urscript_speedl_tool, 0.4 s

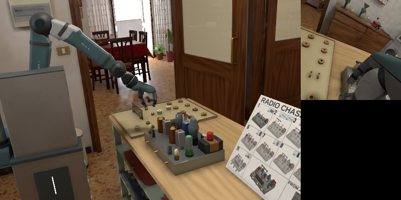R -40 446 1257, 6 98 19, 100 -5 -7, 13, tips 15 27 125, 15 66 125, 7 43 74. Base. Camera 1422, -3 32 95, 100 8 0

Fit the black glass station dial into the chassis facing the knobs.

speedl(in_tool([0.079, -0.003, 0.012, 0.11, -0.27, -0.51]), a=5)
rq_move(221)
set_thumb([0.000, 0.000, 0.000])
set_index([0.000, 0.000, 0.000])
set_middle([0.000, 0.000, 0.000])
set_base([0.000, 0.000, 0.000])
